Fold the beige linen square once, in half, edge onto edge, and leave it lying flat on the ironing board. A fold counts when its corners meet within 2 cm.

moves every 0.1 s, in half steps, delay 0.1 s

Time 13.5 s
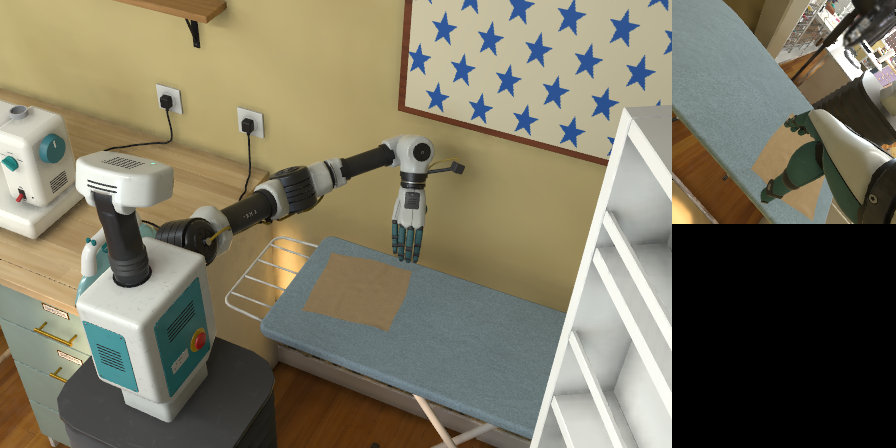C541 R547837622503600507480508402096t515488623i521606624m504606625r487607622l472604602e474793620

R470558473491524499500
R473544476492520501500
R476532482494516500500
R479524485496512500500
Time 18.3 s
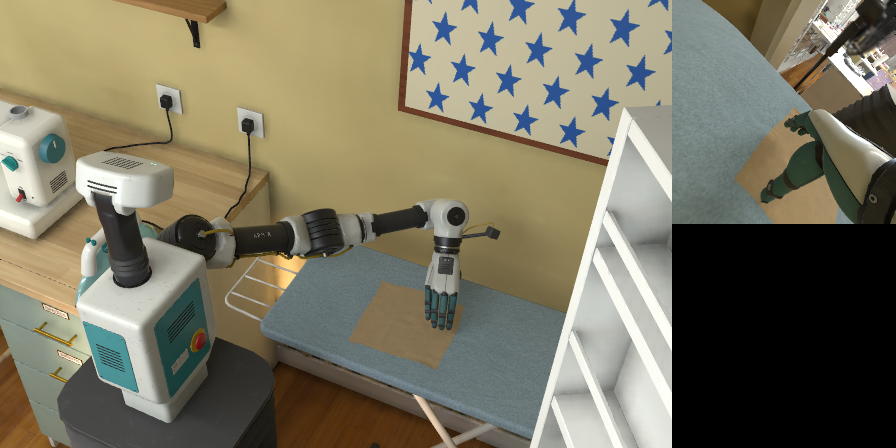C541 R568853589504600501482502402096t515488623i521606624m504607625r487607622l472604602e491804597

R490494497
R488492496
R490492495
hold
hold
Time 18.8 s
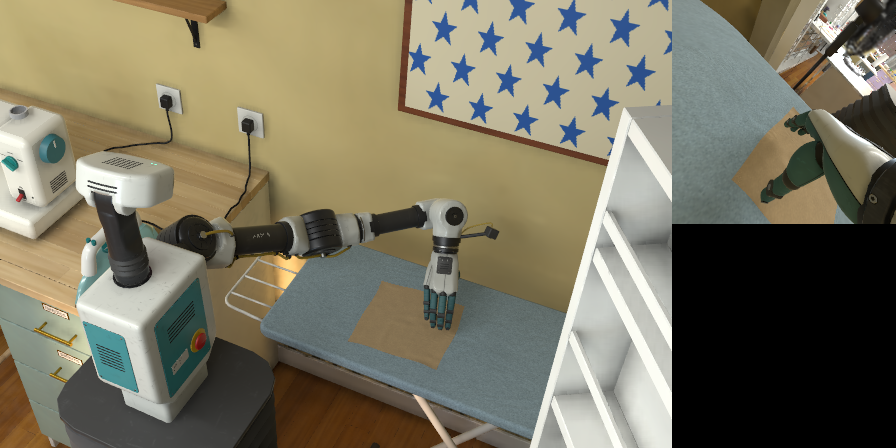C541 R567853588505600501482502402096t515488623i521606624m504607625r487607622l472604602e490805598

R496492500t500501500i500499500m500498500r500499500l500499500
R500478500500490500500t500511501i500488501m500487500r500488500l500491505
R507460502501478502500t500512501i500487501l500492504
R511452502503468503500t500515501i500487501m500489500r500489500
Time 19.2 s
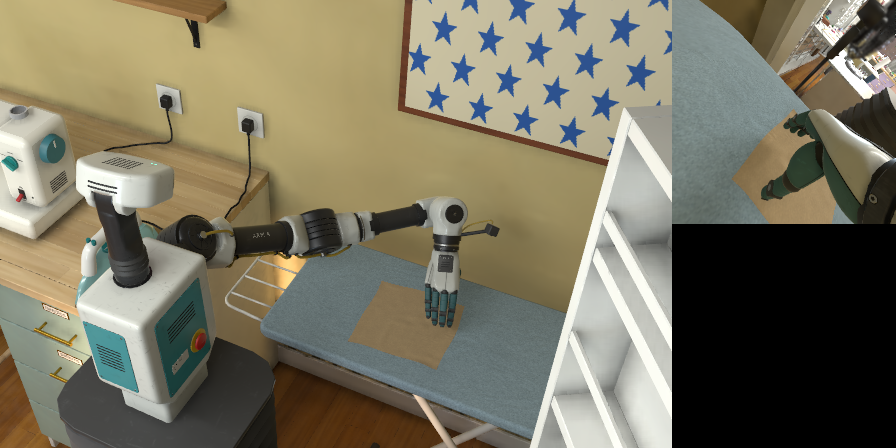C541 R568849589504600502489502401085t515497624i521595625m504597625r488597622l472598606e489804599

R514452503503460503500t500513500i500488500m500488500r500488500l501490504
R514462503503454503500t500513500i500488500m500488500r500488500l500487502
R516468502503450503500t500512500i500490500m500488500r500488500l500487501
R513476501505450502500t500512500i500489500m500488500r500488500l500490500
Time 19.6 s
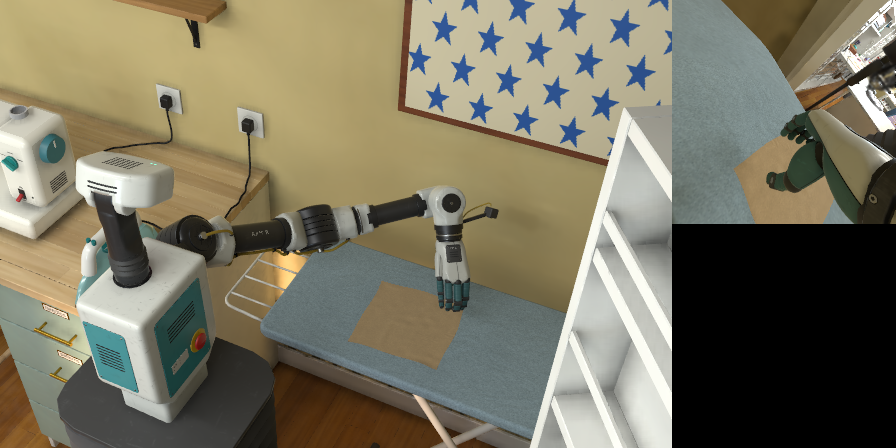C541 R572842589500600505520505402056t515512624i521581626m504583626r488584622l473582610e487804602

R511482502505448502500t500510500i500488500m500488500r500488500l500490499
R508488503503448503500t500509500i500489500m500488500r500488500l500490500
R508490503503448501500t500508500i500494500m500494500r500495500l500496500
R506492504503448501500t500503500i500497500m500495500r500496500l500497500
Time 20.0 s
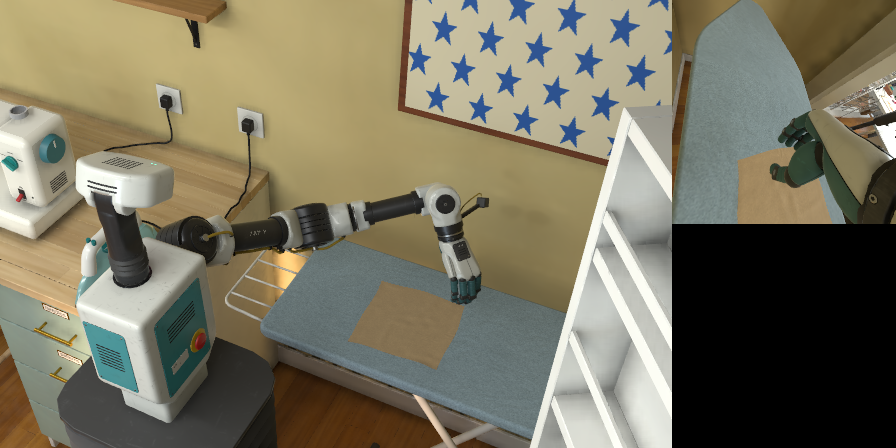C541 R575840590495600508554509416031t515523624i521569626m504570626r488570622l473571609e484805605

R504492505502448499500t500503500r500498500
R500494506502448499500t500504499i500496499m500497499
R496496506501448497500t500500499i500499500m500499500
R494498507501448497500t500501500
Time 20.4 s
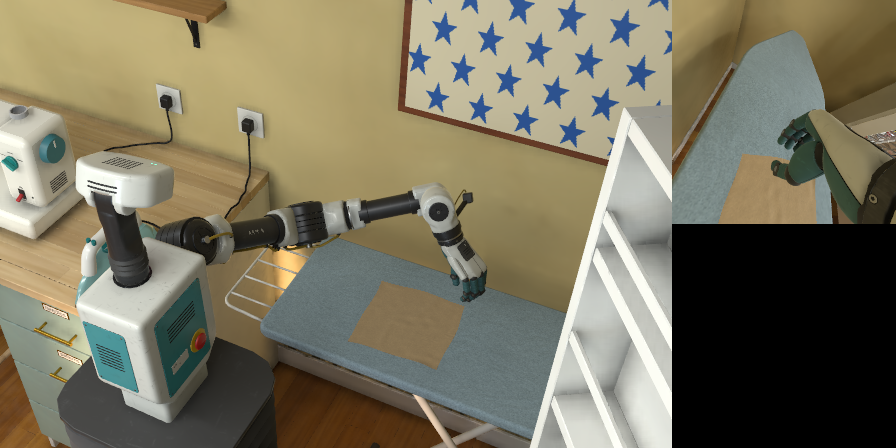C541 R576839592493599507581510443024t515527624i521566625m504567625r488568622l473570609e481806609

R494498507501448497500t500499500
R492500507499448496500t500500501
R488504509498448494500
R487506511500448494500
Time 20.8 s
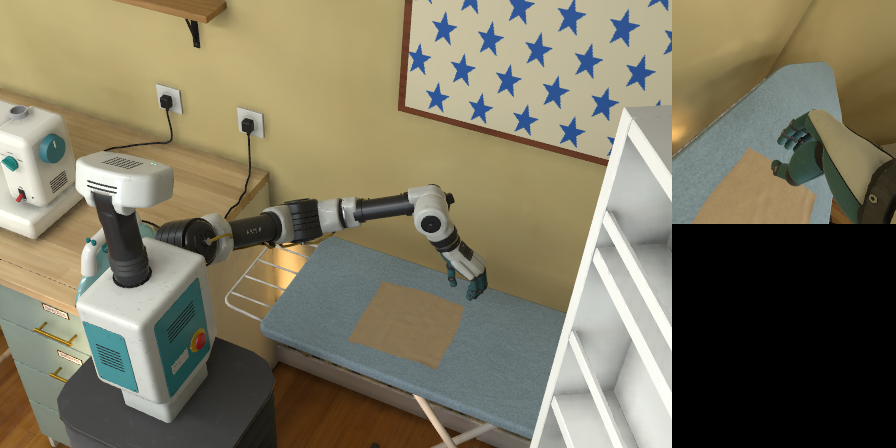C541 R575840593493600504597508476026t515526624i521567626m504567626r488568622l473570609e478806611

R485508512500448494500
R485512510498452494500
R483518511498456494500
R484522508498462494500
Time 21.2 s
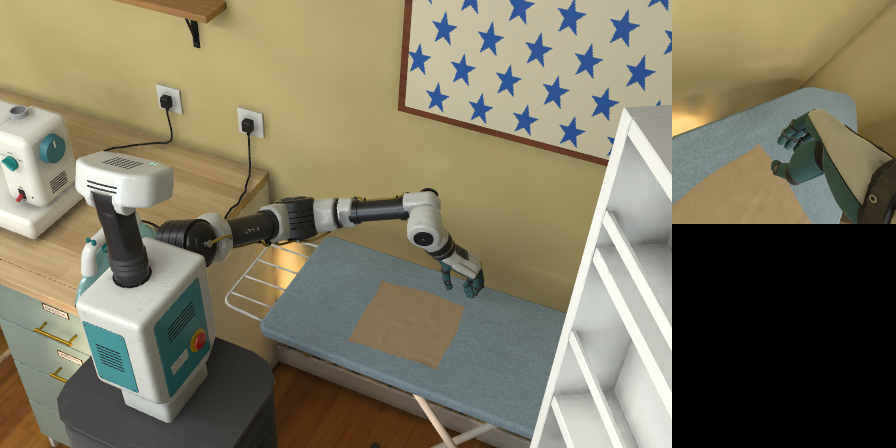C541 R572843596496600501599503511026t515526625i521567626m504567626r488568622l473570609e476806613

R486524508498468494500
R487524505499476496500
R487524505501480497500
R488520502501484497500
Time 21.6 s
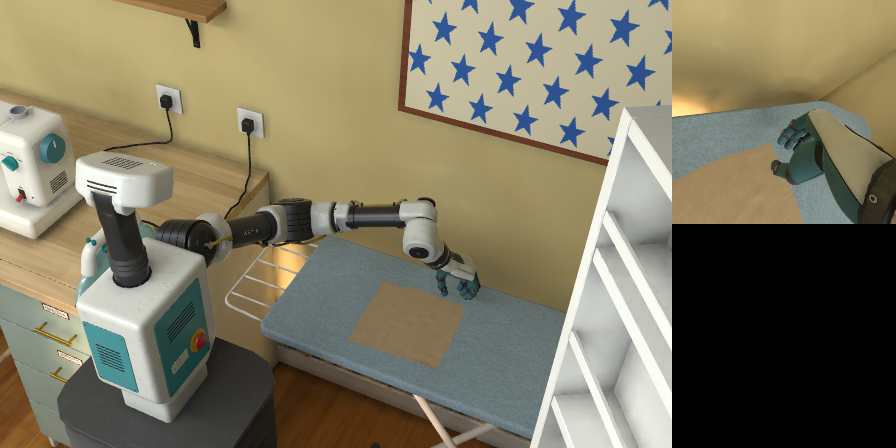C541 R570849598499600500595501530026t515526625i521567626m504567626r488568622l473570609e475808613

R490516502499488498500
R494508500499492498500
hold
hold
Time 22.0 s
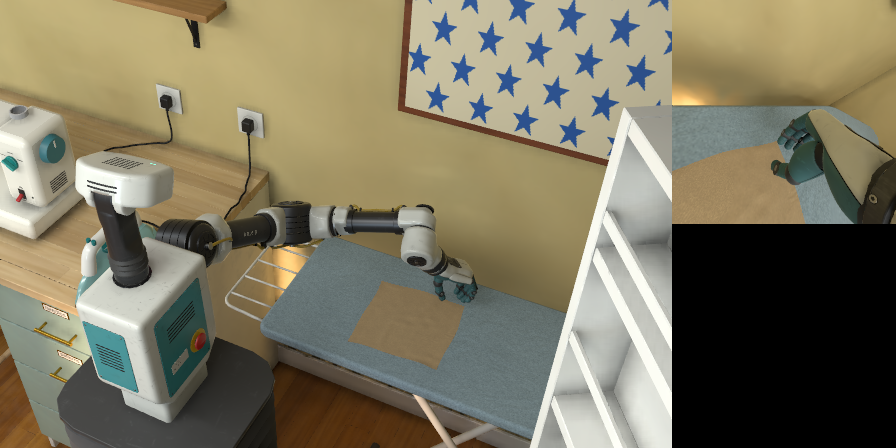C541 R570852598500600500593500536026t515526625i521567626m504567626r488568622l473570609e474810613

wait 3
R498496501
hold
hold
R497496499
hold
hold
R499506498
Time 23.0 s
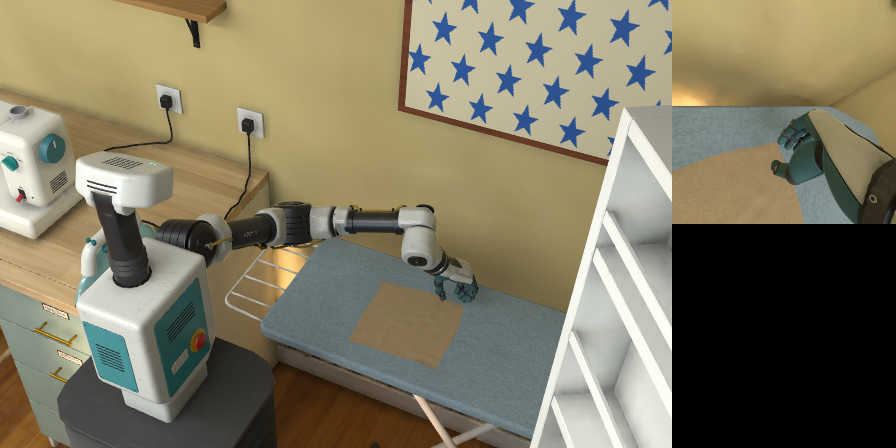C541 R570852598500600500593500536026t515526625i521567626m504567626r488568622l473570609e475810613

R500522496500498500500
R502534495
R502534495500498500500
R502530495500498500500
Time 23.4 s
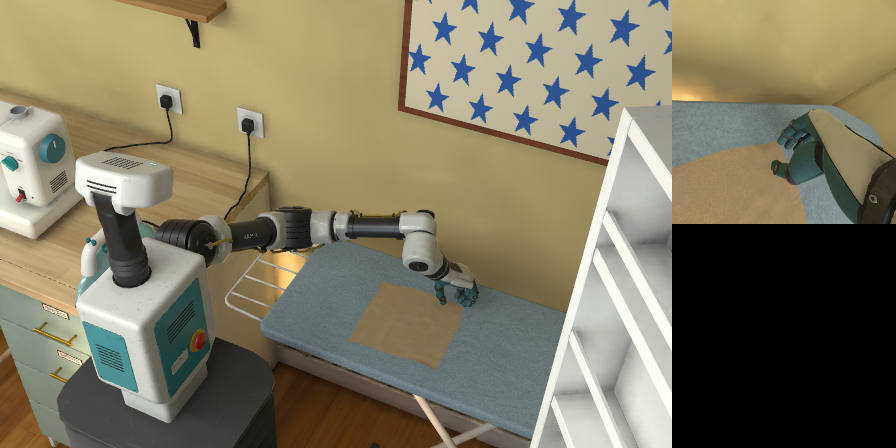C541 R571858597500600500593500536026t515526625i521567626m504567626r488568622l473570609e475813610

R500524496500496500500
R499518496
R497510499
R496510500i500501500
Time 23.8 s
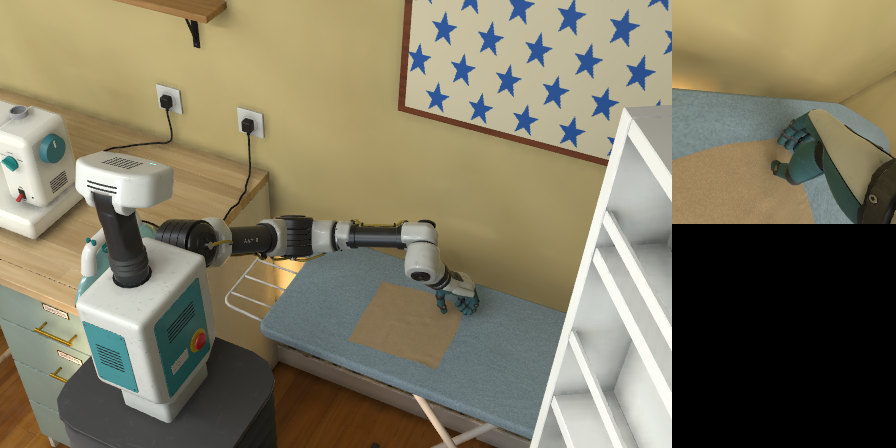C541 R571862597500600500592500538026t515526625i521567626m504567626r488568622l473570609e475816608

hold
R497508499m499501500
hold
hold
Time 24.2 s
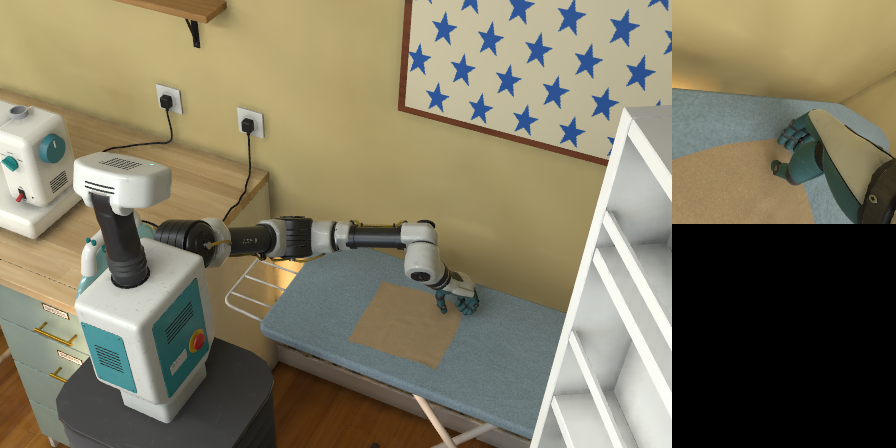C541 R571862597500600500592500538026t515526625i521567625m504567625r488568622l473570609e475816607

Rt500506500i500495500m500495500r500495500l500495500
R496506500
Ri500495500m500495500r500494500l500495500
R496506500500500500500t500501499i500494500m500494500r500494500l500495500
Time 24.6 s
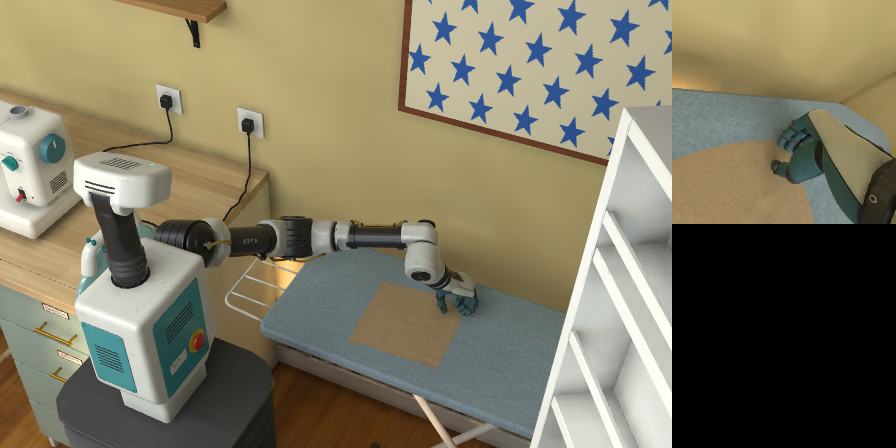C541 R571862597500600500592501538020t515527625i521562625m504562625r488563622l472565609e475816608

Ri500495500m500495500r500494500l500495500
R497504499i500494500m500494500r500494500l500495500
Ri500494500m500494500r500494500l500495500
Ri500494500m500494500r500494500l500495500
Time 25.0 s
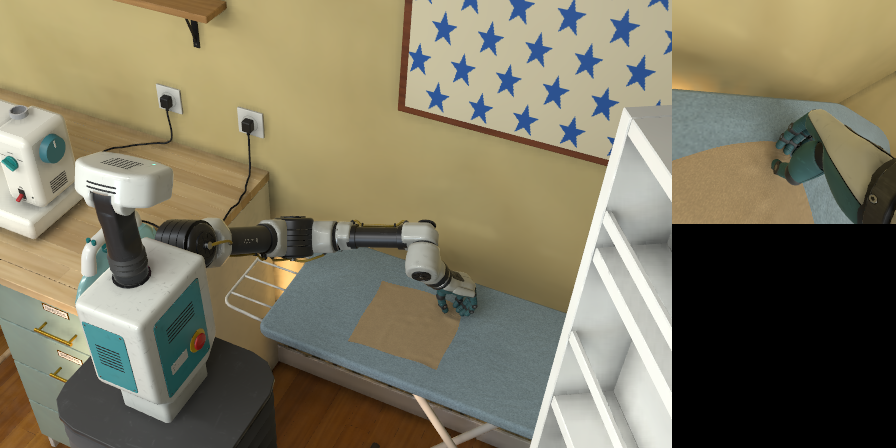C541 R572862597500600500592500538014t515528624i521558626m504556626r488556622l472559609e476816608

Ri500498499m500494499r500494500l500495500
R493506498m500494500r500494500l500495500
Rm500494500r500495500l500495500
Rt501513497i499490497m501498498l501494500
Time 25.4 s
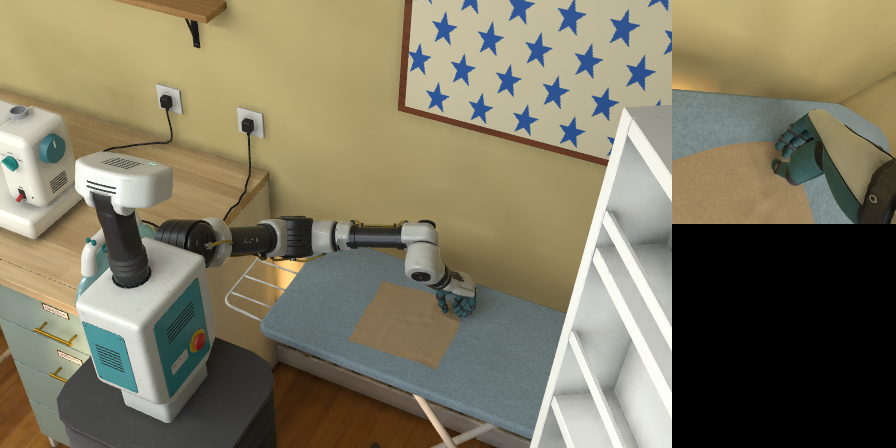C541 R572862597500600500592500538010t515528624i521557626m504549626r487549622l472553609e475816608

Rt502526491i499483494m501496496
Rt504534485i498478491m501494495
R495502498t503525488i499484493l500499500
R493504498i498484493
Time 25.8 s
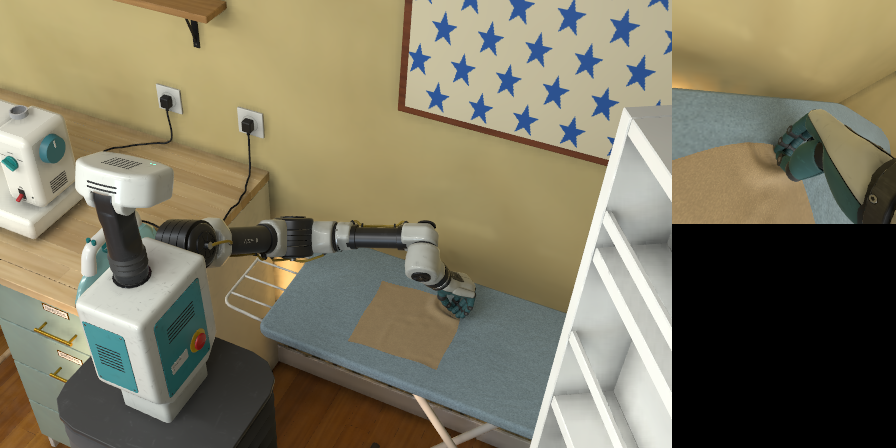C541 R572862597500600500592500538000t515543620i522549624m505546623r487547622l473549609e475816608

Rt503521490i497483493m500494498
Rt504522489i498482492m500493497
Rt504523489i498481491m501493497
R497496499500500500500t504524489i497481491m502493497
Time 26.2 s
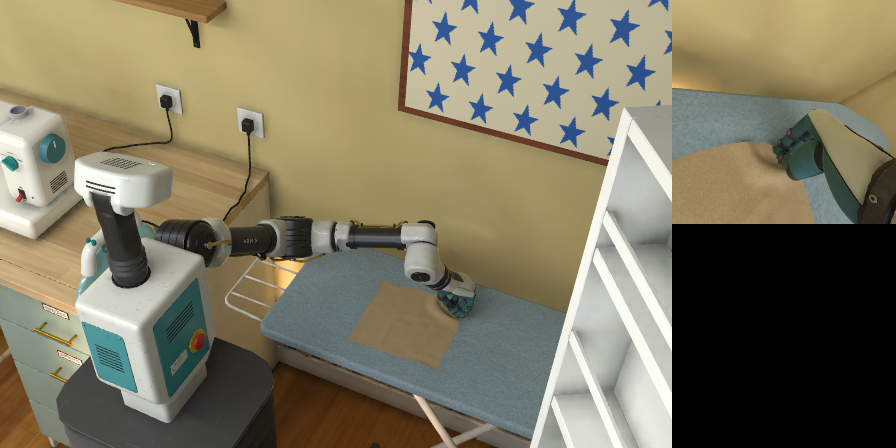C541 R572862597500600500592500538000t514543620i522548625m503544623r487547622l472549609e475816608

hold
Rt504524488m500492496
Rt505526487i497480490
hold
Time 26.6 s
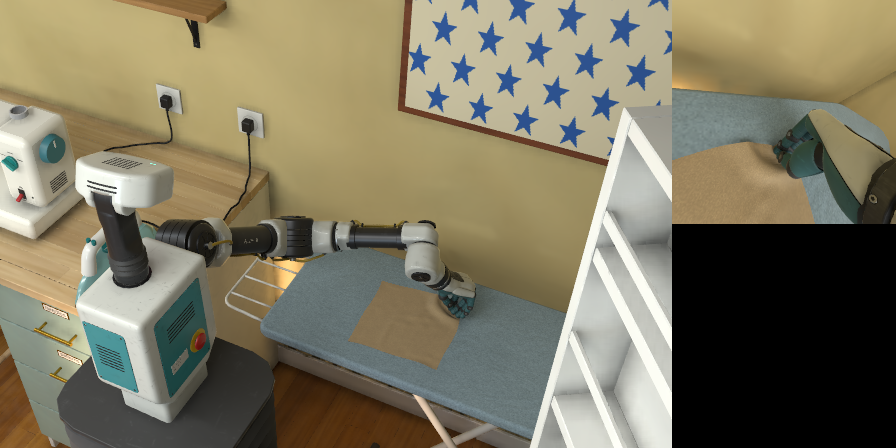C541 R572862597500600500592500538000t515544621i522548625m505544624r487547622l472549609e475816608

hold
R497486499
R497472499
R497470499
hold
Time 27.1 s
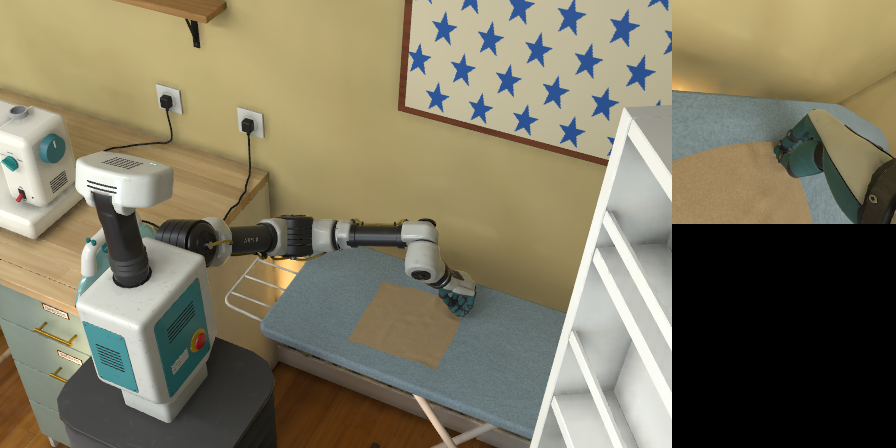C541 R572859597500600500592500538000t514544622i521548625m505545624r487547622l472549609e476814609

R497492499
Rt504525486i498484491m500497496r500504500l500503500
Rt503517491i499489494m499499498l500504500
R496496500t502512494i499491496m499501499l500504500
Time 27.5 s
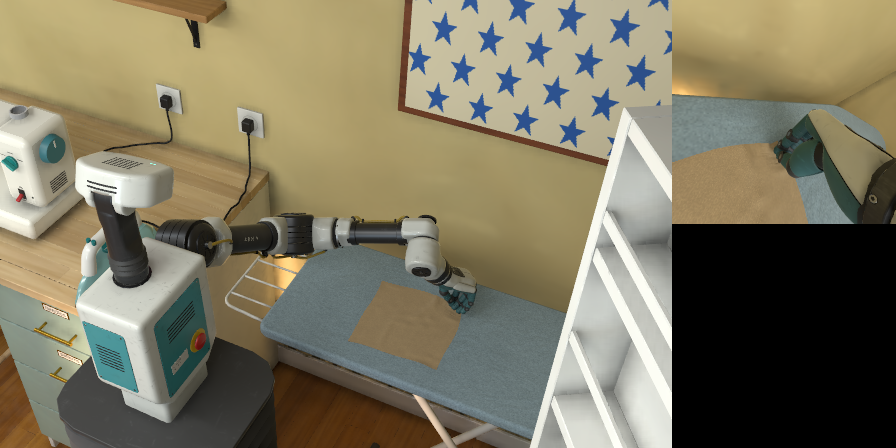C541 R572858597500600500592500538000t515545621i521550625m505546624r488549622l472550609e476814609

R494494500t501502498i499499499m499506501r500507500l499506500
R491494499t499485502i499512502m499513502r500513500l499513501
R491492499t499476503i500521501m499521502r500516500l500516500
R490492497m500514501r500510499
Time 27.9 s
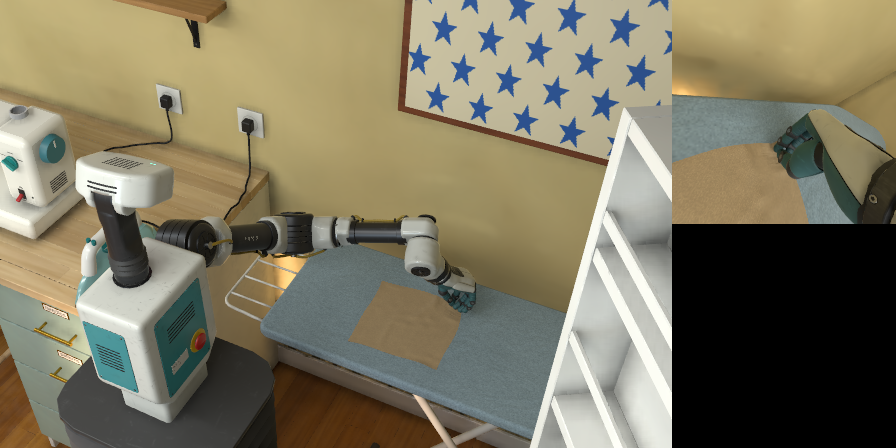C541 R571858597500600500592500538000t514540621i522555626m503555625r487559622l471560610e475814609

R490494497i499513500m501512500r500509500l501507499
R490496497l500505500
Ri499501500l500504500
Rt501500501
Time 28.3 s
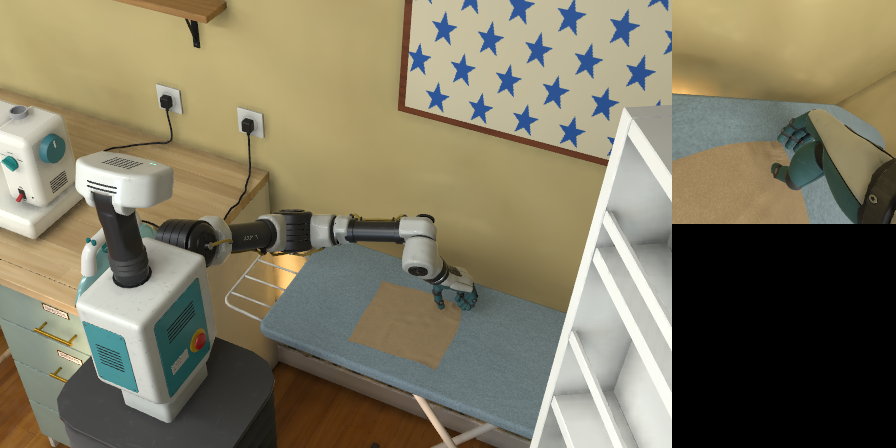C541 R570858597500600500592500538034t514522623i522572626m504570626r487570622l472571609e474813610

hold
hold
Rt501501500i499499499
hold
hold
Rt500501500
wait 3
R497504497501500502500
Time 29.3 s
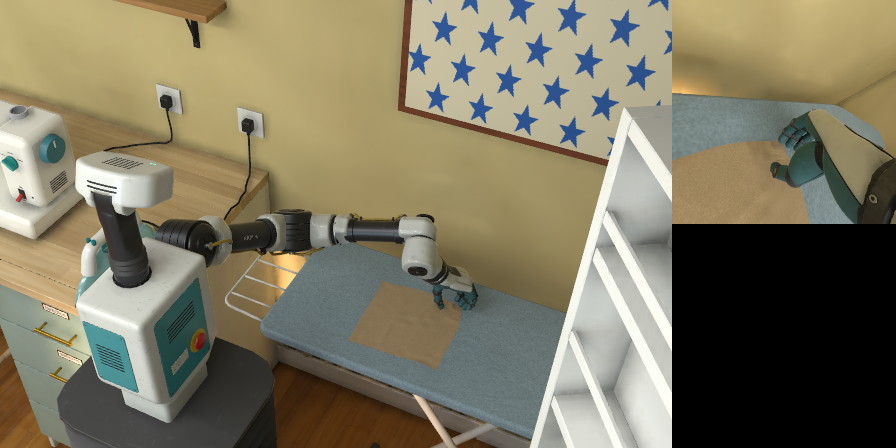C541 R570858597500600500592500538032t515523624i521570625m504571626r487571622l472573609e475813610

R496512495
R496516495498500501500
R495516498
R496512500
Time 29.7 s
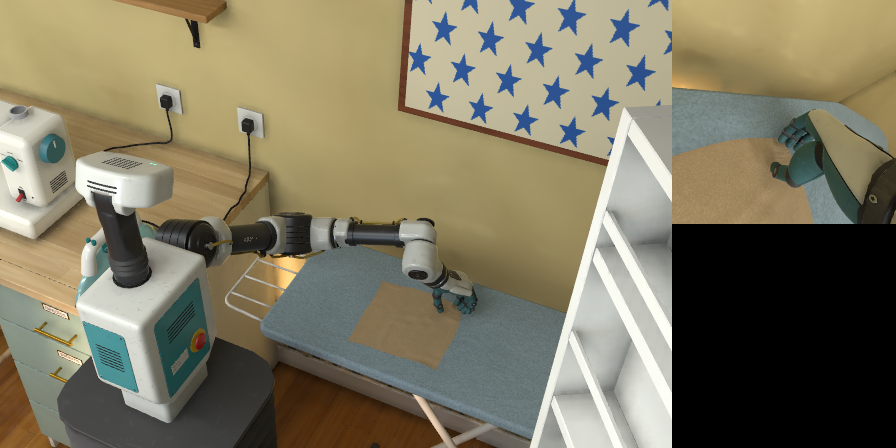C541 R570861596499600499592501538032t515523624i521570625m504571626r487571622l472573609e474815609

R497508499
R497508497501498502500
hold
hold
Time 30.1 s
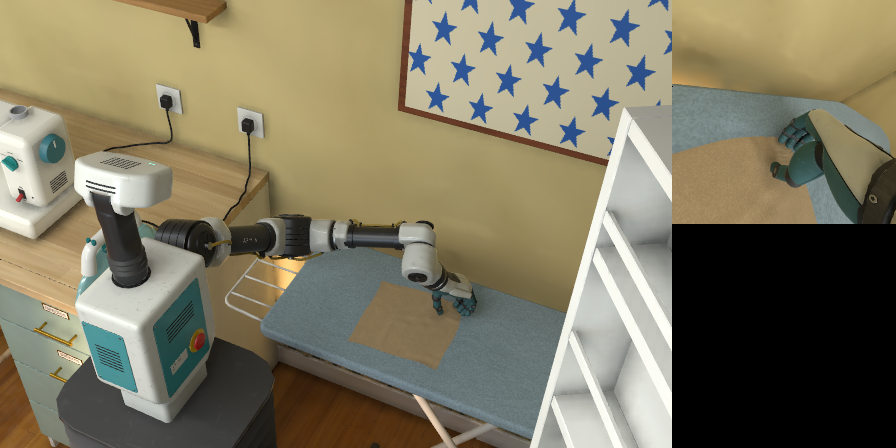C541 R570862596499600500592501539032t515523624i521570625m504570625r487571622l472573609e475816608

R496506500m501500500
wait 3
R493506498t500510500i500491500m500491500r500494500l500490500
R490506495t501512497i500495499m500497499l500494500
R487506494t502525492i500487497m500494498r500494500l501495500
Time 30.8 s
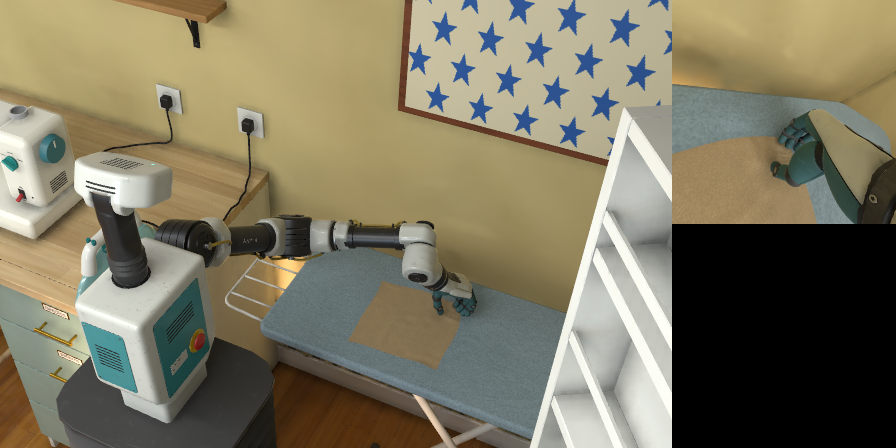C541 R570862596500600500592500539022t515530624i521568626m505565625r487567622l472566609e474815609

R484506493498500501500t504532486i499479493m500492497r500494500l501496500
R485506495t503525489
R488502496t501513494i500489496
R490502495t501510496i500488496m500496499r500497500l500497500
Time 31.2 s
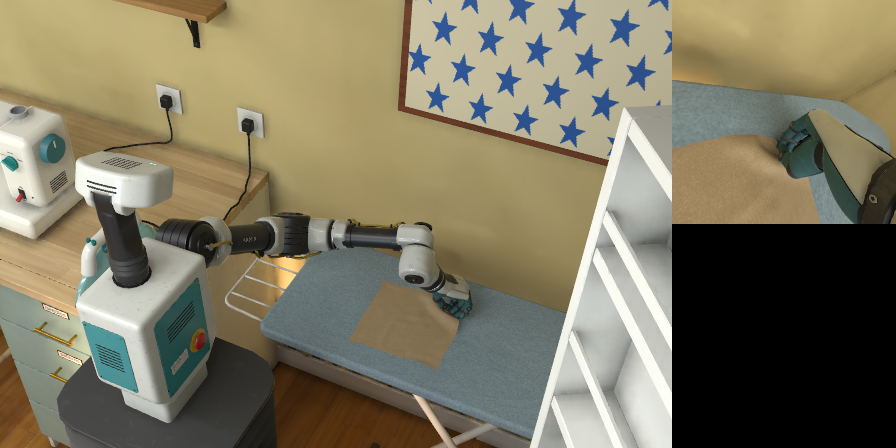C541 R568863595500600499592500538000t517552616i520558623m505557622r487561622l473563609e473815610

Rr500497500l500497500
R493504498m500497500r500496500l500497500
Rt501506498i499489497l500497500
R493506498t501502500i499491498m500499501r500497500
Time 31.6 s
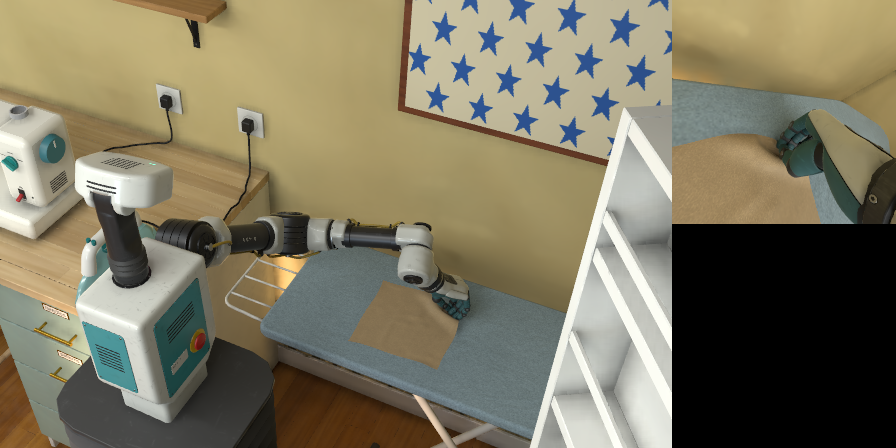C541 R568862595500600500592500538000t516552617i521558624m504555623r487557622l473559610e473815610

Rt500498502i500492499m500500501l500498500
Rt500495503i500494499m500501501r500498500l500498500
Rt500494503i500496499m500501501l500498500
Rt499493503i500497500r500498500l500498500
Rt499493503i500498500m500501501
